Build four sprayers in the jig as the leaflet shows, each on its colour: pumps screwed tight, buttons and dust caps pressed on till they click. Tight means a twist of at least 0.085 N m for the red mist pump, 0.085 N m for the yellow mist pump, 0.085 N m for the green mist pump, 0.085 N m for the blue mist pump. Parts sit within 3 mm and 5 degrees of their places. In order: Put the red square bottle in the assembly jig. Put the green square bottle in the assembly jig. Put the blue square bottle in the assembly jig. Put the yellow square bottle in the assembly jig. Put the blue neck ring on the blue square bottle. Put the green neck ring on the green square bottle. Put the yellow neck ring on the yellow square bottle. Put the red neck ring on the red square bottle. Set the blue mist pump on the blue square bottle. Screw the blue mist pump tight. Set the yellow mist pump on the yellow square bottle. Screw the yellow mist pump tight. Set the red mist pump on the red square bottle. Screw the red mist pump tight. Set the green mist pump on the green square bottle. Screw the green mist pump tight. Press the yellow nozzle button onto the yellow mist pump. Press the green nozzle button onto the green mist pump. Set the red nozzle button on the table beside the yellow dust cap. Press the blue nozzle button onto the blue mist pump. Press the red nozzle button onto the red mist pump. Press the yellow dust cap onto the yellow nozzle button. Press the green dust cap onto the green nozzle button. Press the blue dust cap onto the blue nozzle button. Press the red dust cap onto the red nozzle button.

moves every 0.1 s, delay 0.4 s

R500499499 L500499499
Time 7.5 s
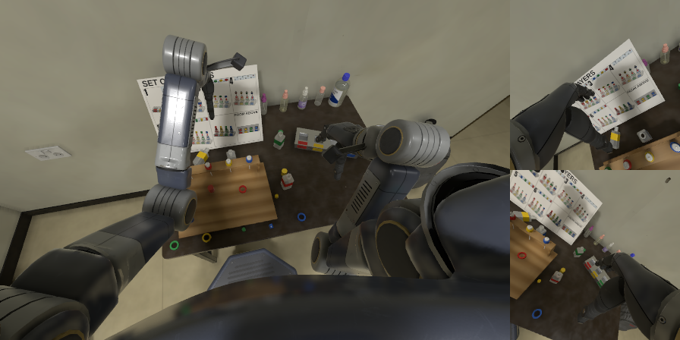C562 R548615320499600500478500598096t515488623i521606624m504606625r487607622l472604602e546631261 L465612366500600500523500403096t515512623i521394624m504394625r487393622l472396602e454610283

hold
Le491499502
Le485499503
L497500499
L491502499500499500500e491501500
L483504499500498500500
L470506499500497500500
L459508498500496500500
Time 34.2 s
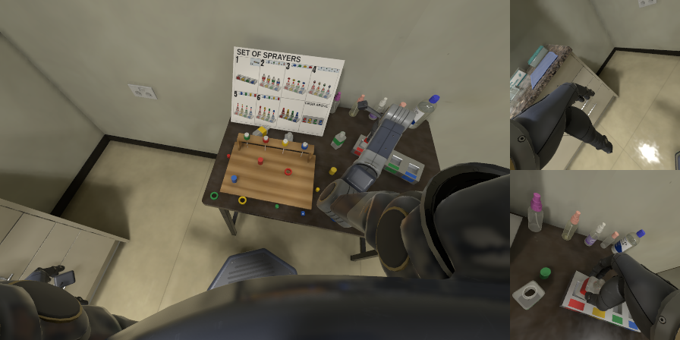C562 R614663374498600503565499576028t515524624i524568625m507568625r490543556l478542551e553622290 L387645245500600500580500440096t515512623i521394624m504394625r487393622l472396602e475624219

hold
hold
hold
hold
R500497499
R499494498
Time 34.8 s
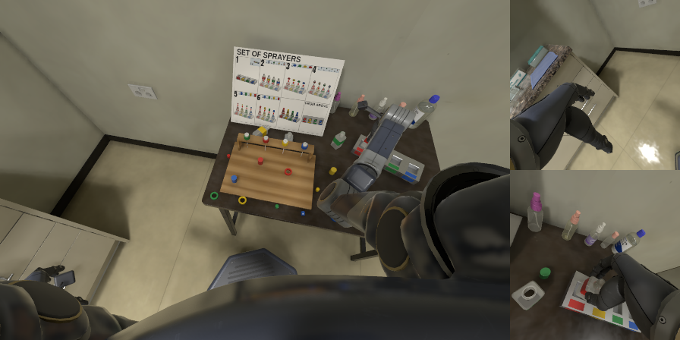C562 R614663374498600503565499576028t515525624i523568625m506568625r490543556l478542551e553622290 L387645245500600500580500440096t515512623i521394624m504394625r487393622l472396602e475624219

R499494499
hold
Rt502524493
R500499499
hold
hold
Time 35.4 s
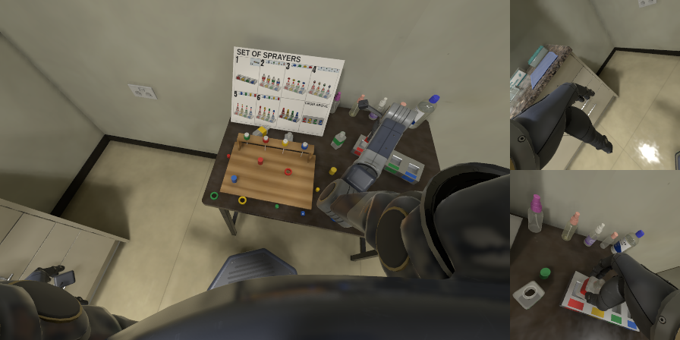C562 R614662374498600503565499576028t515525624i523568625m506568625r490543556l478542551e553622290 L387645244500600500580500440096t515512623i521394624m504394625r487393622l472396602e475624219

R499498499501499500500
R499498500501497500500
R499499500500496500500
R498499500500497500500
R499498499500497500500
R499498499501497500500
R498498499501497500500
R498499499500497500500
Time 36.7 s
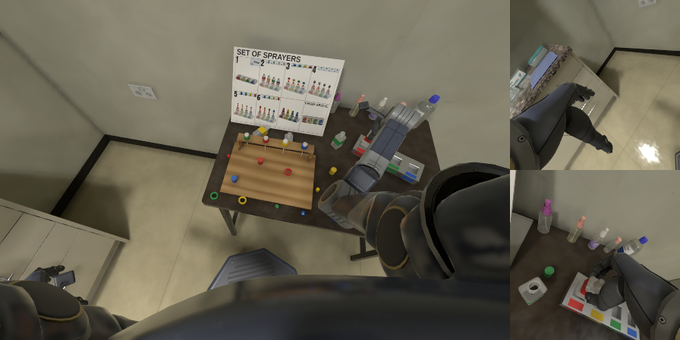C562 R613661375497600504557498582028t515525624i523568625m506568625r490543556l478542551e554622290 L387645245500600500580500440096t515512623i521394624m504394625r487393622l472396602e475624219

R499499500500500499500
R499500500
R499503500
R500504499
R500504499
R500504499
R500504499
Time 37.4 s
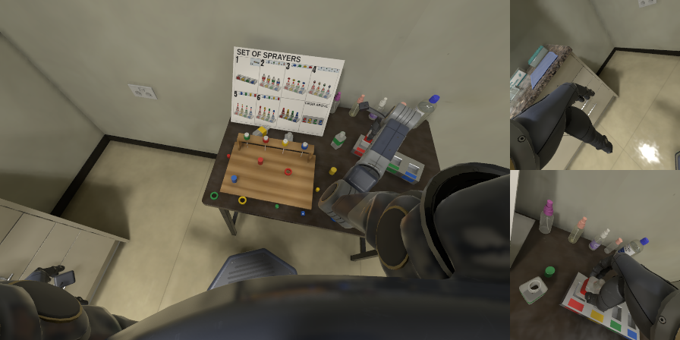C562 R613661375498600504556498583028t515525624i523568625m506568625r490543556l478542551e554622290 L387645245500600500580500440096t515512623i521394624m504394625r487393622l472396602e475624219

R500504499
R500504499
R500504499
R500504499
R500504499
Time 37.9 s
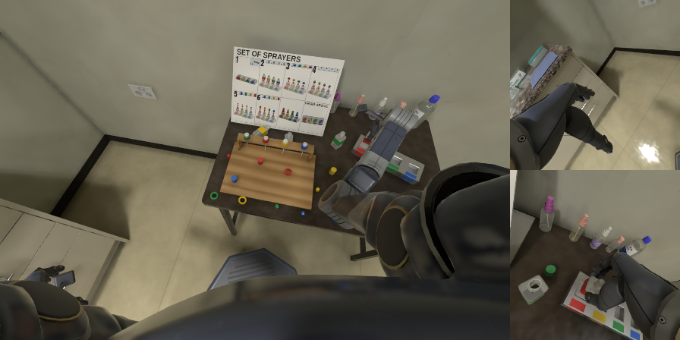C562 R613664375498600503556498583028t515525624i523568625m506568625r490543556l478542551e554623290 L387645245500600500580500440096t515512623i521394624m504394625r487393622l472396602e475624219

R500504498
R499503498
hold
hold
R500500499
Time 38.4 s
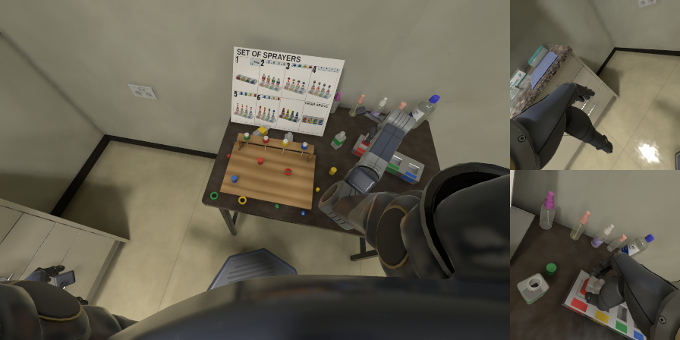C562 R613667375498600503556498583028t515525624i523568625m506568625r490543556l478542551e554623289 L387645245500600500580500440096t515512623i521394624m504394625r487393622l472396602e475624219

hold
Rt501512497i500494498m500494498
R500499499t500501500i500500501m500499500
Rt500499500i500502500m500502500
Rt500498500i500503500m500503500
R499496499t500497500i500504500m500504500
R499490499t500492500i500508500m500508500r500499502l500499501
R500480499r501497503l501498505
R500469499t500495500r500498506l500498503
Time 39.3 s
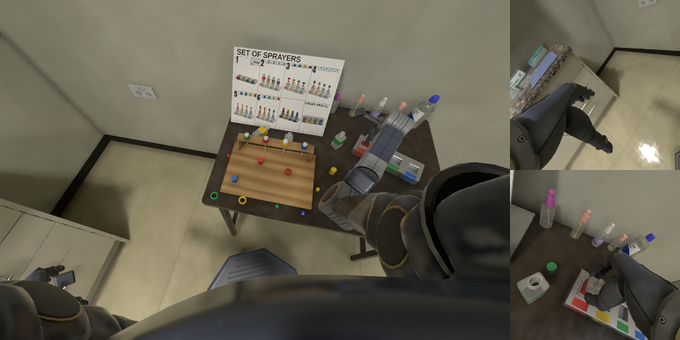C562 R613667375498600503556498583033t515522625i523570626m506570625r490543556l478542551e554623289 L387645245500600500580500440096t515512623i521394624m504394625r487393622l472396602e475624219

R495466500499502500500t500497500i500504500m500504500r500499504l501498506
R486470502499507500500r500500503
R475478504499511500500r500500502l501499504
R466487505499515500500r500500502
R463494506499517499500r500500502l500500502
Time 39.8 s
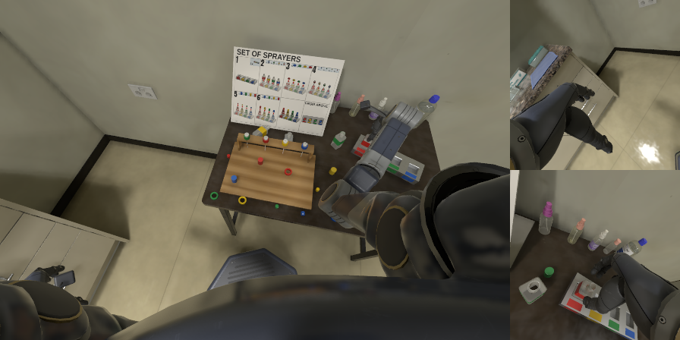C562 R612656375498600503558499582048t515515625i523578626m506578625r490540561l478540555e554622291 L387645245500600500580500440096t515512623i521394624m504394625r487393622l472396602e475624219

R463500505498517499500r500500502
R467507504499515500500r500500502
R475515503499512500500r500500502
R484518501499508500500
R493515499
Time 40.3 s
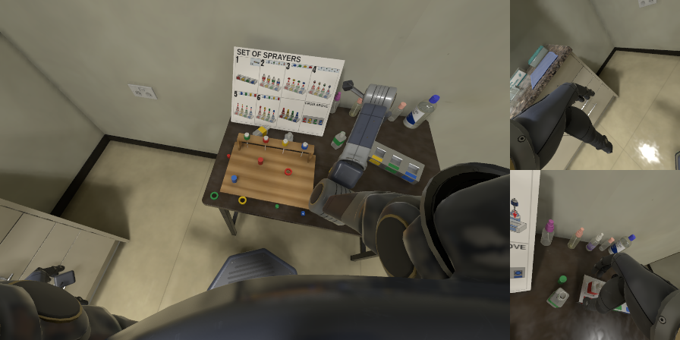C562 R595650378500600502578499563052t515514625i524580626m506580625r490540564l478539559e546622291 L387645245500600500580500440096t515512623i521394624m504394625r487393622l472396602e476624219

R498510498
hold
hold
hold
R501504499
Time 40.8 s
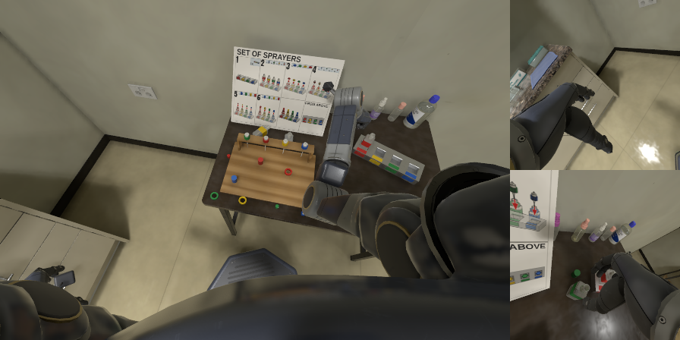C562 R587657378500600501585500552052t515514625i524580626m506580625r490540566l478539560e543622290 L387645244500600500580500440096t515512623i521394624m504394625r487393622l472396602e476624219

R501510499
R500516499
R499518499
R499519499
R499517499
R500511499
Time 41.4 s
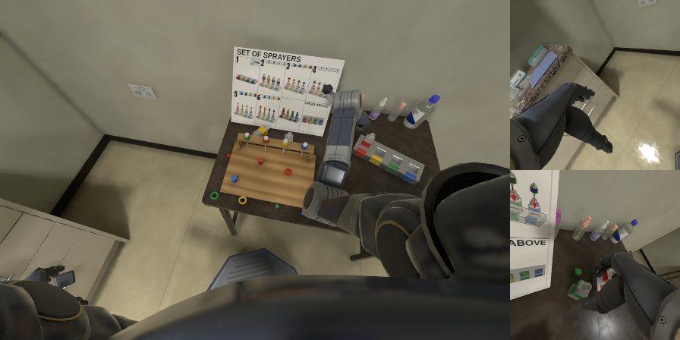C562 R587661378500600501585500552052t515514625i524580626m506580625r490540566l478539560e543623289 L387645244500600500580500440096t515512623i521394624m504394625r487393622l472396602e476624219

R500506499t500504500i500496500m500496500
R500502500501499500500t500512500i500488500m500488500
R500500499t500512500i500488500m500488500
Rt500504500i500496500m500496500
Rt501511497i500494498m500495498r500500499l501500499
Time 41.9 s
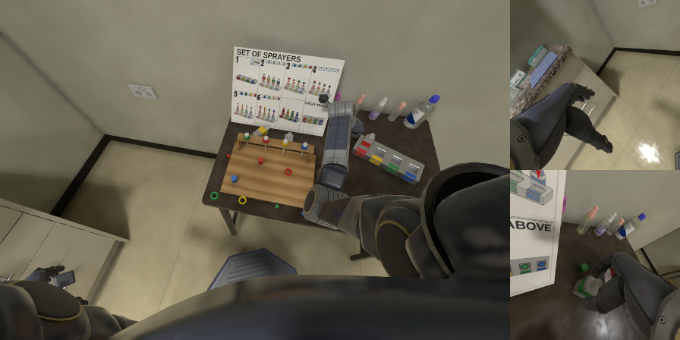C562 R587670378500600501585500552052t515514625i524580626m506580625r490540566l478539560e543623288 L387645244500600500580500440096t515512623i521394624m504394625r487393622l472396602e476624219

Rt502527491i499487496m500488495r500500497l501500497
Rt504541482i498479493m499480492
Rt504540482i497478493m499480492r500500497
Rt505540482i497477493m499479492r500500497l501500497
Rm499479491
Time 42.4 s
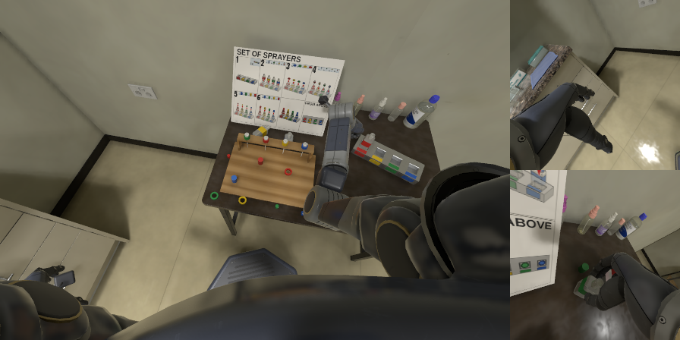C562 R587670378500600501585500553030t515525624i524570625m506570625r490540565l479539559e544624288 L387645244500600500580500440096t515512623i521394624m504394625r487393622l472396602e476624219

R500494499t505537484i497478493m499480492r500500497
R501486499500499500500t504533487i498482495m499484494r500500497l500500498
R502473500500498500500t503526491i498486496m500487496l500500498
R504462499500496500500t502521494i499489497m500490497r500501497l500500498
R509456495500495500500t502517495i499491497m500491497l500501498
